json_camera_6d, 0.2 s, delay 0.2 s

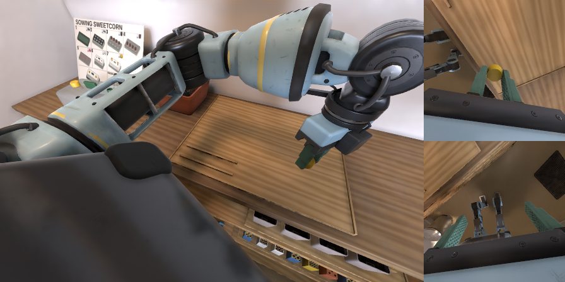R 239 121 77, 0 67 74, 70 53 -48, 110. L 213 42 337, 1 67 74, 92 -30 27, 28. Base. Head 46 48. Camera 409, 0 -67 -74
{"right": {"position": [0.239, 0.121, 0.077], "rotation": [0.717, -0.515, 0.470, 0.697, 0.530, -0.483], "gripper": 0.110}, "left": {"position": [0.213, 0.042, 0.337], "rotation": [-0.401, -0.675, 0.619, 0.916, -0.301, 0.266], "gripper": 0.028}, "base": [0.000, 0.000, 0.000], "head": [0.798, 0.831]}

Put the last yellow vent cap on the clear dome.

{"right": {"position": [0.239, 0.121, 0.077], "rotation": [0.717, -0.515, 0.470, 0.697, 0.529, -0.483], "gripper": 0.110}, "left": {"position": [0.135, -0.001, 0.360], "rotation": [-0.517, -0.635, 0.574, 0.856, -0.380, 0.351], "gripper": 0.000}, "base": [0.000, 0.000, 0.000], "head": [0.798, 0.831]}
